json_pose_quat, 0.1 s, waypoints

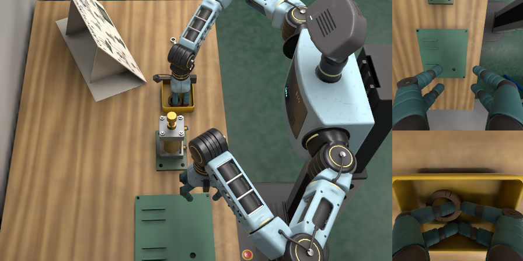R 419 -239 -1, 0 0 -100, 0 -100 0, 5, tips 19 -10 109, 19 11 109, -19 7 108, -19 -7 108. L 388 244 256, 0 0 -100, -100 0 0, 49, tips 19 33 131, 19 -33 131, -19 -33 131, -19 33 131. Base. Camera 497 816 1447, -7 -54 -84, -100 6 5
{"right": {"position": [0.419, -0.239, -0.001], "rotation": [0.002, -1.000, 0.002, 0.001], "gripper": 0.005, "thumb": [0.019, -0.010, 0.109], "index": [0.019, 0.011, 0.109], "middle": [-0.019, 0.007, 0.108], "ring": [-0.019, -0.007, 0.108]}, "left": {"position": [0.388, 0.244, 0.256], "rotation": [0.000, -0.706, 0.708, 0.000], "gripper": 0.049, "thumb": [0.019, 0.033, 0.131], "index": [0.019, -0.033, 0.131], "middle": [-0.019, -0.033, 0.131], "ring": [-0.019, 0.033, 0.131]}, "base": [0.000, 0.000, 0.000]}

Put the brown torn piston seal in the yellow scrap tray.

{"right": {"position": [0.419, -0.239, 0.000], "rotation": [-0.002, -1.000, 0.004, 0.001], "gripper": 0.024, "thumb": [0.019, -0.022, 0.109], "index": [0.019, 0.023, 0.109], "middle": [-0.019, 0.019, 0.109], "ring": [-0.019, -0.019, 0.109]}, "left": {"rotation": [-0.003, -0.706, 0.708, -0.001], "gripper": 0.050, "middle": [-0.019, -0.032, 0.131], "ring": [-0.019, 0.032, 0.131]}}
